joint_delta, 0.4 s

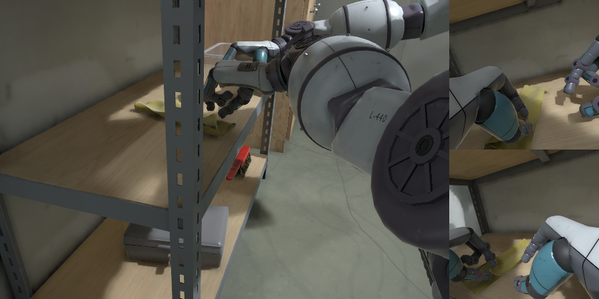R joints 15 38 0 99 111 -35 -39, 558 -301 511, 16 73 -66, 95 7 31, 15, tips 21 33 153, 23 83 155, 9 54 93. L joints 52 15 -76 101 -42 -69 100, 563 -190 487, 43 -29 -85, -90 -16 -40, 0, tips 22 -44 153, 24 -73 155, 9 -54 88. Torso joints 298. Camera 359 517 757, 22 -86 -45, -96 -27 4

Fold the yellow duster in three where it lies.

R500500500500500500500499t500500500i500500500m500500500 L508512504516558516488506t500504499i499497500m500500503
